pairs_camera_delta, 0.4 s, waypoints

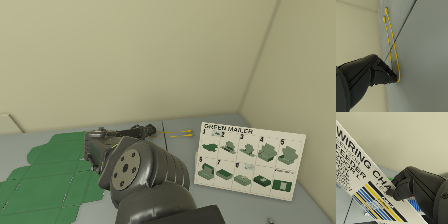R 389 571 -498, -18 74 65, 93 35 -14, 0, tips 12 34 104, 17 43 105, 3 43 104, -10 41 102, -22 40 92. L -120 144 959, -31 32 89, -83 36 -42, 0, tips 10 -36 105, 16 -42 105, 5 -37 56, -8 -35 50, -18 -34 45. Base. Head 77 37. Camera 1557, 0 -80 -60

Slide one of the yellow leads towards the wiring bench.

R: position x=+0 y=-1 z=+0 rotation rx=-0.1 ry=+0.0 rz=+0.0 thumb thumb_x=+1 thumb_y=+31 thumb_z=-18 index index_x=-1 index_y=-23 index_z=-14 middle middle_x=+1 middle_y=-3 middle_z=-1 ring ring_x=+1 ring_y=-5 ring_z=-3 | L: position x=+11 y=+6 z=-8 rotation rx=-0.7 ry=-0.5 rz=-1.3 thumb thumb_x=+3 thumb_y=-10 thumb_z=-3 index index_x=+1 index_y=+8 index_z=-3 middle middle_x=+0 middle_y=+0 middle_z=+0 ring ring_x=+0 ring_y=+0 ring_z=+0 little little_x=+0 little_y=+0 little_z=+0 | base forward=+0 left=+0 turn_left=+0.0 | head pan=-0.1 tilt=+0.0
